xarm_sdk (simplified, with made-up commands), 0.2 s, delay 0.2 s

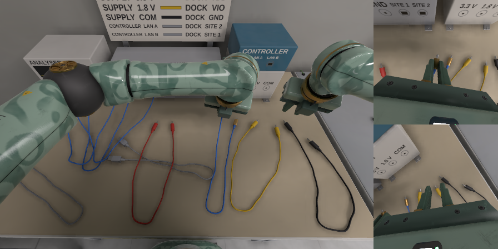R 484 -307 100, 36 -15 -92, -38 -92 0, 22. L 501 -115 71, 39 -10 -91, -26 -97 -1, 11. Base. Head 0 54. Camera 152 -1 473, 59 0 -80, 0 -100 0
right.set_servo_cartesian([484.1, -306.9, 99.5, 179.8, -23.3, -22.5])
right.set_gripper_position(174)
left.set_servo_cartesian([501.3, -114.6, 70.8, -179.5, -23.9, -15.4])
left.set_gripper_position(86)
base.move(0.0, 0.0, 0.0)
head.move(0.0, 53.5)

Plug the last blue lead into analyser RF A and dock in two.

right.set_servo_cartesian([485.3, -229.7, 90.2, 179.8, -23.3, -22.5])
left.set_servo_cartesian([500.3, -26.4, 92.6, -179.4, -23.6, -15.3])
left.set_gripper_position(4)
base.move(0.0, -0.2, 0.0)
head.move(0.0, 53.4)
